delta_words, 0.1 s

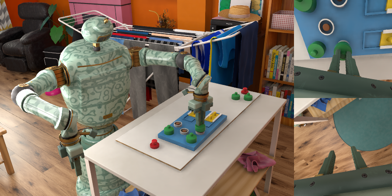R -304 680 853, 0 100 0, 55 0 -83, 41. L 207 696 1170, 0 100 0, 83 0 56, 14. Base. Camera 786, -3 43 90, 100 6 0

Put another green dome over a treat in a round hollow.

R right 0 L down 9 away 1 close 14 B500500500
